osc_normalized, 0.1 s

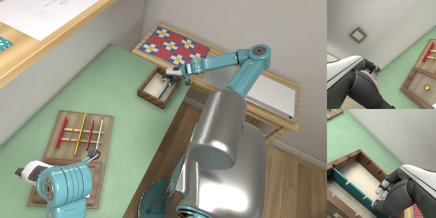R 353 -480 897, 6 -1 -100, 99 -13 6, 14, tips 15 33 124, 21 61 125, 4 62 125. L 504 260 1157, 0 0 -100, -100 0 0, 96, tips 15 12 123, 21 -106 124, 4 -106 125. Base. Camera 273 341 1779, 4 -58 -81, -92 -33 19

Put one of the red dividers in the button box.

[0.055, 0.033, 0.080, -0.001, 0.000, 0.006, 0.70, 0.000, 0.000, 0.000, 0.000, 0.000, 0.000, 0.000, 0.000, 0.000, 0.000, 0.000, 0.000, 0.000, 0.000, 0.000, -1.00, 0.000, 0.000, 0.000, 0.000, 0.000, 0.000, 0.000, 0.000, 0.000, 0.000, 0.000, 0.000]
